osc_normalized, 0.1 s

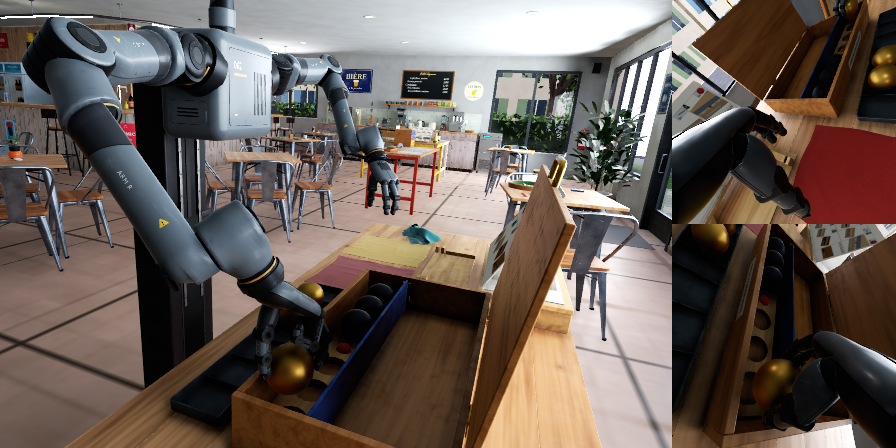R 451 -493 127, 9 -23 -97, 57 81 -14, 66, tips 17 8 124, 28 91 125, 6 90 125, -13 42 57. L 441 229 223, 0 0 -100, -71 71 0, 89, tips 17 6 124, 28 -100 125, 6 -100 125, -13 -40 66. Base. Camera 658 -1014 495, -26 93 -26, 96 29 6

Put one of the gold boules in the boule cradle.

[0.002, 0.000, -0.070, 0.000, 0.000, 0.000, -0.06, 0.000, 0.000, 0.000, 0.000, 0.000, 0.000, 0.000, 0.000, 0.000, 0.000, 0.000, 0.000, 0.000, 0.000, 0.000, 0.000, 0.000, 0.000, -0.85, 0.000, 0.000, 0.000, 0.000, 0.000, 0.000, 0.000, 0.000, 0.000, 0.000, 0.000, 0.000, 0.000, 0.000, 0.000]
